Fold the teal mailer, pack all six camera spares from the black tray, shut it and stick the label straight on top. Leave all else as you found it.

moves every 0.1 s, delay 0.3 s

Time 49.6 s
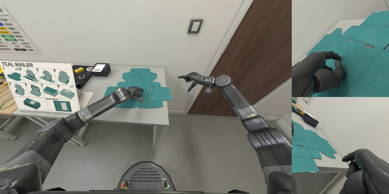C548 R567613384463584539440446559072t515488623i515606624m506544575r490540567l479539559e612592278 L486633369509597522466523409000t533422595i529389621m506460564r490462559l478463555e409598290

L509500486i501504501
L508500486
L507500487i501504502
L506500489i501504502
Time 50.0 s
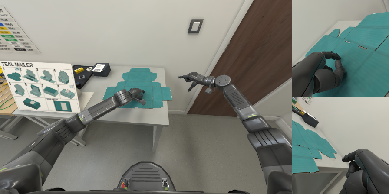C548 R568613384463584539440446559072t515488623i515606624m506544575r490540567l479539559e612592278 L488634365509597522467524409000t533422595i528388620m506460564r490462559l478463555e409600289

L505500491
L503500493
Le500497502
hold
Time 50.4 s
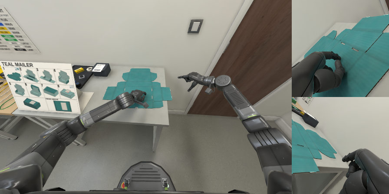C548 R568613384463584539440446559072t515488623i515606624m506544575r490540567l479539559e612592278 L492633360509597522467524409000t533422595i529389621m506460564r490462559l478463555e410602288

Li500505502
hold
hold
L499501499
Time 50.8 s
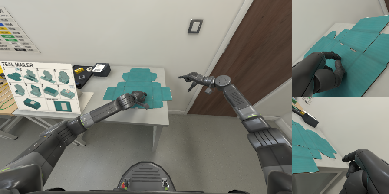C548 R568613384463584539440446559072t515488623i515606624m506544575r490540567l479539559e612592278 L492634360509597522467524409000t533422595i529390621m506460564r490462559l478463555e410602289

L499503499
hold
L498504499i501505501
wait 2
L499503499
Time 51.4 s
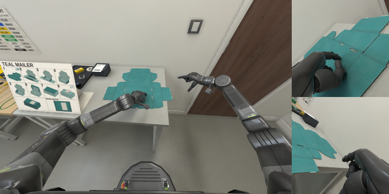C548 R568613384463584539440446559072t515488623i515606624m506544575r490540567l479539559e612592278 L492634360509597523467524409000t533422595i529390621m506460564r490462559l478463555e410602288

hold
Li500506502
L500503497
L502502495
L504502492i500507503
L505502489i500507503
L506503488
